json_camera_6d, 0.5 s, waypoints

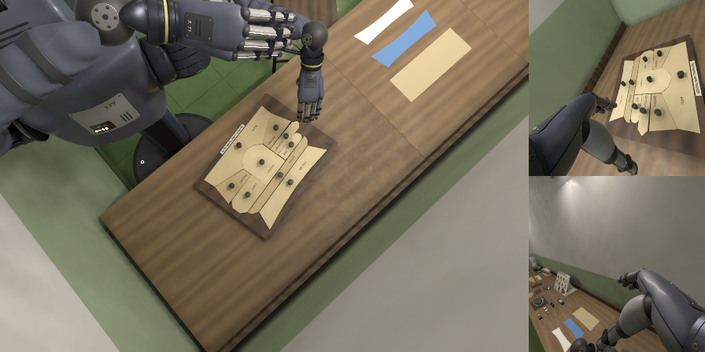R -11 -256 533, 55 -42 73, 82 43 -38, 96, tips 15 -12 123, 21 106 124, 4 106 125, -13 107 122, -28 104 102. L 116 -234 1067, -1 17 99, -1 -99 17, 96, tips 15 12 123, 21 -104 125, 4 -106 126, -13 -107 122, -28 -104 102. Camera 1181, 1 -17 -99
{"right": {"position": [-0.011, -0.256, 0.533], "rotation": [0.153, -0.802, -0.577, 0.823, 0.426, -0.376], "gripper": 0.096, "thumb": [0.015, -0.012, 0.123], "index": [0.021, 0.106, 0.124], "middle": [0.004, 0.106, 0.125], "ring": [-0.013, 0.107, 0.122], "little": [-0.028, 0.104, 0.102]}, "left": {"position": [0.116, -0.234, 1.067], "rotation": [-1.000, 0.005, -0.009, -0.007, -0.986, 0.167], "gripper": 0.096, "thumb": [0.015, 0.012, 0.123], "index": [0.021, -0.104, 0.125], "middle": [0.004, -0.106, 0.126], "ring": [-0.013, -0.107, 0.122], "little": [-0.028, -0.104, 0.102]}}

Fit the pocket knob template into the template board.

{"done": true}
